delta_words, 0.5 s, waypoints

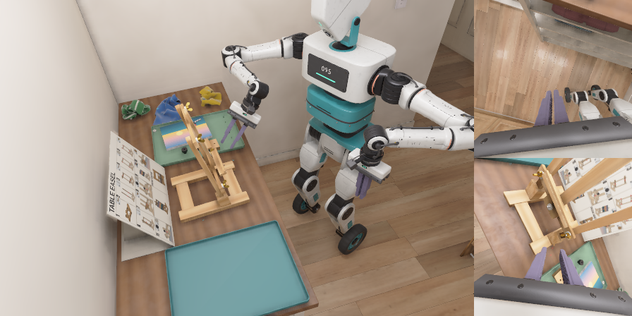R -116 909 1051, -55 80 -24, -82 -47 31, 34. L 358 933 760, 0 100 0, -63 0 77, 6. Base. Camera 1042, -6 69 72, 100 9 0

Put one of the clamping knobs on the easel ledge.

R left 22 down 5 away 58 tipaway 20 ccw 24 tipright 12 open 3 L open 2 B500500500
